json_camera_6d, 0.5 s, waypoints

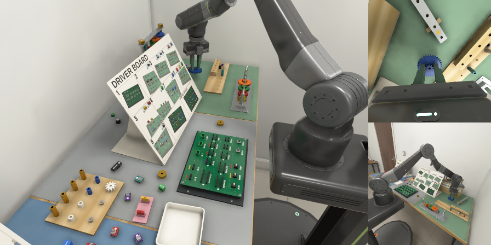R 54 -269 1166, -1 78 62, 92 -23 31, 22. Camera 1372, 1 -79 -62
{"arm": {"position": [0.054, -0.269, 1.166], "rotation": [-0.384, -0.576, 0.721, 0.923, -0.233, 0.305], "gripper": 0.022}}

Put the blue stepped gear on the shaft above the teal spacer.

{"arm": {"position": [0.114, -0.313, 1.103], "rotation": [-0.269, -0.594, 0.758, 0.963, -0.163, 0.214], "gripper": 0.000}}
